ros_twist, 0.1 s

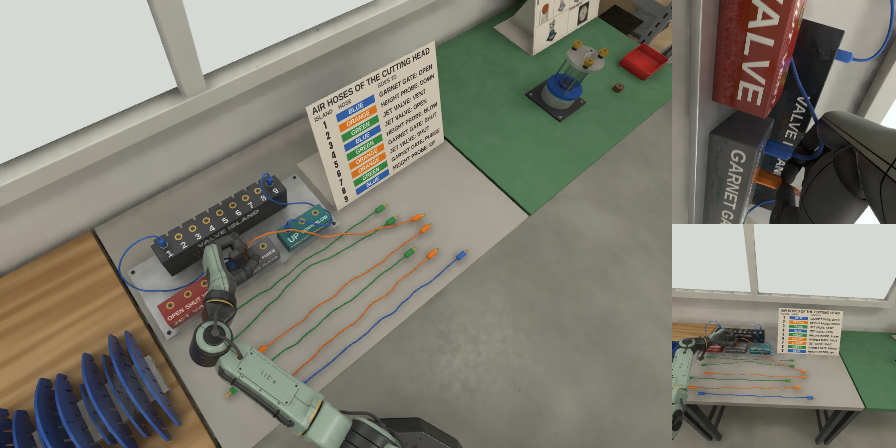R 793 96 80, 30 -88 -35, 95 30 8, 0, tips 21 45 128, 25 66 130, 8 53 79, -13 50 71. Base. Camera 384 187 948, 36 -30 -88, -52 -85 7

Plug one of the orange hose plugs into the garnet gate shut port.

twist: {linear: {x: 0.008, y: 0.000, z: 0.016}, angular: {x: 0.00, y: 0.00, z: 0.00}}
gripper: {position: 0.000}
thumb: {thumb_x: 0.002, thumb_y: -0.017, thumb_z: 0.003}
index: {index_x: 0.000, index_y: 0.009, index_z: 0.002}
middle: {middle_x: 0.000, middle_y: 0.010, middle_z: -0.011}
ring: {ring_x: 0.000, ring_y: 0.002, ring_z: -0.009}
cmd_vel: {linear: {x: 0.000, y: 0.000}, angular: {z: 0.00}}
